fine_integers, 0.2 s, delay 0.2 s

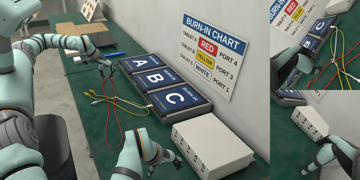R 467 -305 102, -1 0 -100, 100 0 -1, 81, tips 13 -10 103, 18 89 104, 3 89 105. L 438 273 134, 0 0 -100, -99 17 0, 20, tips 13 -23 104, 18 -55 105, 3 -56 105. Base. Camera 224 -672 720, 30 76 -58, 93 -36 0
46695,-30469,10241,-22197,-22153,48,8060,1263,-1026,10333,1782,8897,10428,339,8946,10526,43754,27324,13391,-20200,24043,50,2029,1293,-2262,10447,1816,-5516,10504,305,-5585,10493,0,0,0

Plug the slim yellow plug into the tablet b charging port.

46658,-30150,10374,-22215,-22173,87,8060,1259,-1023,10334,1785,8896,10429,337,8944,10527,43719,27649,13300,-20222,24064,-4,2068,1290,-2269,10447,1822,-5566,10504,303,-5567,10486,-304,7225,-1
